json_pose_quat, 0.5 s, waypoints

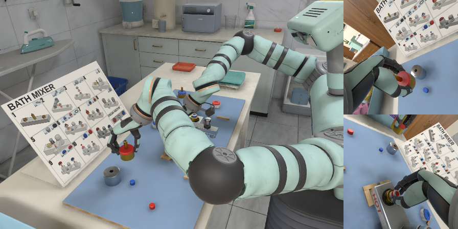R 548 88 82, 0 0 -100, 88 47 0, 13, tips 14 26 104, 20 52 105, 6 51 105. L 623 280 143, 0 0 -100, -88 -47 0, 34, tips 12 -16 104, 20 -62 105, 6 -64 105. Base. Camera 264 759 587, 36 -79 -50, -92 -40 -3
{"right": {"position": [0.548, 0.088, 0.082], "rotation": [0.002, -0.515, -0.857, -0.001], "gripper": 0.013, "thumb": [0.014, 0.026, 0.104], "index": [0.020, 0.052, 0.105], "middle": [0.006, 0.051, 0.105]}, "left": {"position": [0.623, 0.280, 0.143], "rotation": [0.000, -0.857, 0.515, 0.002], "gripper": 0.034, "thumb": [0.012, -0.016, 0.104], "index": [0.020, -0.062, 0.105], "middle": [0.006, -0.064, 0.105]}, "base": [0.000, 0.000, 0.000]}

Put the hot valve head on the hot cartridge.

{"right": {"position": [0.548, 0.087, 0.074], "rotation": [0.003, -0.516, -0.857, 0.000], "gripper": 0.000, "thumb": [0.015, 0.037, 0.101], "index": [0.019, 0.047, 0.103], "middle": [0.005, 0.046, 0.103]}, "left": {"position": [0.623, 0.280, 0.144], "gripper": 0.019, "thumb": [0.013, -0.033, 0.101], "index": [0.019, -0.054, 0.103], "middle": [0.006, -0.055, 0.103]}}
